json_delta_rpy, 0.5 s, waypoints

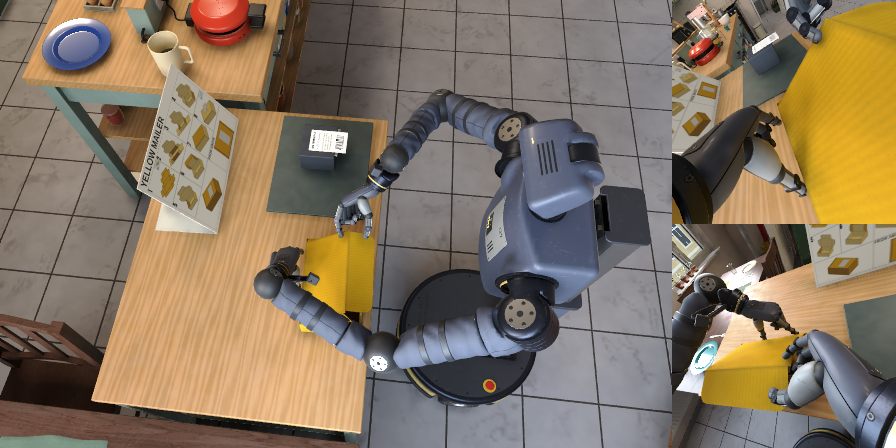R 456 -18 1038, -9 84 -54, 96 -7 -27, 34, tips 15 13 124, 16 81 125, 7 44 75, -10 41 66, -22 39 60. L 596 63 930, -17 -2 -98, -8 100 0, 71, tips 15 12 123, 15 -104 124, 6 -44 74, -10 -41 66, -21 -39 59. Base. Camera 398 551 2304, 8 -42 -90, -99 -12 -3

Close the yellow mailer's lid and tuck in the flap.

{"right": {"position": {"x": -2.9, "y": 3.3, "z": -8.4}, "rotation": {"roll": -3.4, "pitch": -10.0, "yaw": -2.0}, "thumb": {"thumb_x": 0.5, "thumb_y": 0.3, "thumb_z": 0.1}, "index": {"index_x": -1.0, "index_y": -0.3, "index_z": 0.0}, "middle": {"middle_x": 0.0, "middle_y": 0.0, "middle_z": 0.1}, "ring": {"ring_x": 0.0, "ring_y": 0.1, "ring_z": 0.0}, "little": {"little_x": 0.1, "little_y": 0.1, "little_z": 0.0}}, "left": {"position": {"x": 0.1, "y": 0.0, "z": 0.0}, "thumb": {"thumb_x": 0.1, "thumb_y": -0.5, "thumb_z": 0.2}, "index": {"index_x": 0.0, "index_y": -1.2, "index_z": -0.1}, "middle": {"middle_x": 0.0, "middle_y": 0.0, "middle_z": 0.1}, "ring": {"ring_x": 0.0, "ring_y": 0.0, "ring_z": 0.1}, "little": {"little_x": -0.6, "little_y": 0.0, "little_z": 0.3}}, "base": {"forward": -0.2, "left": 0.0, "turn_left": 0.0}}
